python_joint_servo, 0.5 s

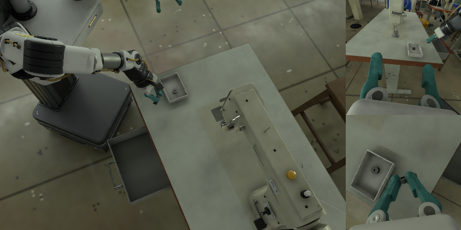R joints 26 50 50 121 -112 41 -71, 486 -67 829, 53 -4 -85, -7 -100 0, 9. L joints 96 51 49 130 57 49 20, 395 263 926, 68 -70 -21, -73 -67 -13, 72. Torso joints 610. Camera 672 -521 1850, -9 37 -93, 93 37 5
right.servo_j([0.455, 0.867, 0.881, 2.111, -1.950, 0.724, -1.235])
right.gripper.move(0.009)
left.servo_j([1.677, 0.897, 0.860, 2.262, 0.993, 0.848, 0.346])
left.gripper.move(0.072)
torso.move(0.610)

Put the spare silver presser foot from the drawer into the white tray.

right.servo_j([0.120, 0.940, 0.777, 1.882, -1.811, 0.729, -1.286])
right.gripper.move(0.000)
left.servo_j([1.678, 0.896, 0.861, 2.263, 0.993, 0.848, 0.345])
